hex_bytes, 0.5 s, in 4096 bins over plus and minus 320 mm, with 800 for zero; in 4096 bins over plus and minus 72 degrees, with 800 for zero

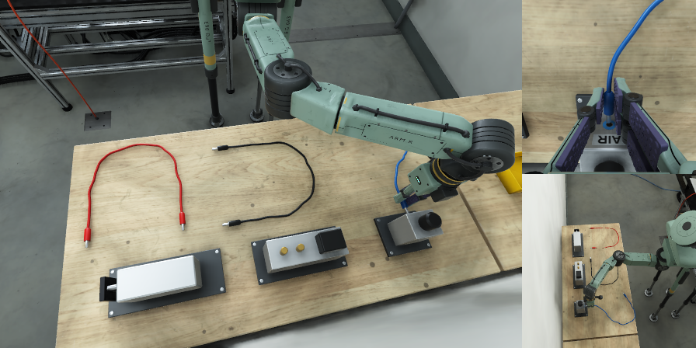R 400 602 232, 0 100 1, 98 0 20, 12. Camera 675, 7 90 42, 100 -7 0

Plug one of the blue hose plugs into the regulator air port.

7B8803801800800800FFF
